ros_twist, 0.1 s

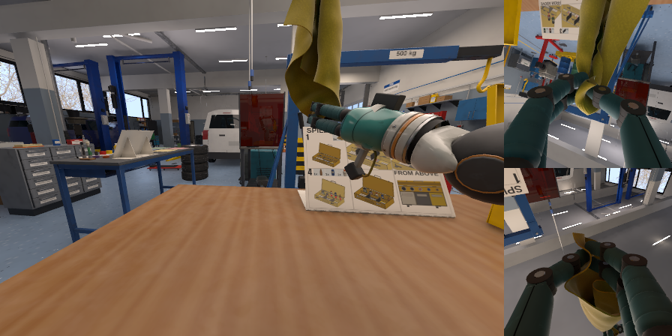R 572 40 1133, 68 67 28, -70 71 0, 0, tips 0 -7 146, 12 4 147, -12 4 148. L 516 57 1380, 83 -16 -54, 6 98 -19, 0, tips 0 3 146, 12 -8 148, -12 -14 146. Base. Head 22 12. Camera 195 34 1095, 91 36 -21, 37 -93 0

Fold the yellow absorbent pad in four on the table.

right_twist: {linear: {x: 0.006, y: -0.052, z: 0.049}, angular: {x: -0.32, y: 0.33, z: -0.23}}
right_gripper: {position: 0.000}
right_thumb: {thumb_x: 0.000, thumb_y: 0.000, thumb_z: 0.000}
right_index: {index_x: 0.000, index_y: 0.000, index_z: 0.000}
right_middle: {middle_x: 0.000, middle_y: 0.000, middle_z: 0.000}
left_twist: {linear: {x: 0.006, y: 0.096, z: -0.072}, angular: {x: 0.03, y: 0.01, z: -0.18}}
left_gripper: {position: 0.000}
left_thumb: {thumb_x: 0.000, thumb_y: 0.000, thumb_z: 0.000}
left_index: {index_x: 0.000, index_y: 0.000, index_z: 0.000}
left_middle: {middle_x: 0.000, middle_y: 0.000, middle_z: 0.000}
cmd_vel: {linear: {x: 0.000, y: 0.000}, angular: {z: 0.00}}
head: {pan: 0.00, tilt: 0.00}
